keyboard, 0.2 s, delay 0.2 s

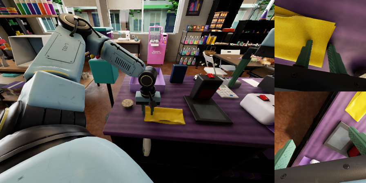R 297 129 179, 0 100 0, -65 0 76, 110. L 55 385 347, 5 100 -1, -99 5 10, 32. Camera 399, 0 58 81, 100 0 0

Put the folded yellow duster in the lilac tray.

L> d5 x12
